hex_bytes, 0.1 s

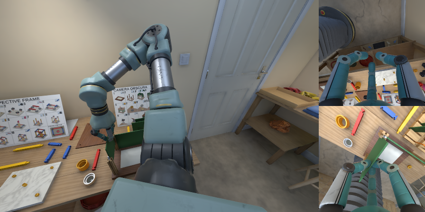R -235 406 320, -4 100 -5, 96 5 27, 1, tips 0 -10 147, 5 5 146, -6 5 145. L -534 432 -118, 1 100 0, -86 1 -51, 22, tips 0 19 146, 17 -9 145, -17 -10 145. Base. Head -80 35. Camera 621, 0 57 82, 100 0 0

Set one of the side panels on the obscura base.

80780E8B8800800800FFF80080080080080080080080080077584481F8067FA8AFEDE8007C27E07B38317D18548317D1800800800800800
